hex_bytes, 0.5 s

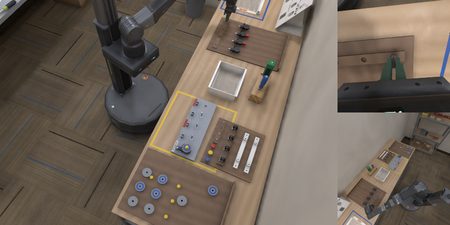R 429 1361 1581, 0 100 0, 40 0 92, 7. Base. Camera 2189, 0 86 50, 100 0 0

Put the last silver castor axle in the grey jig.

8027EA749800800800FFF800800800
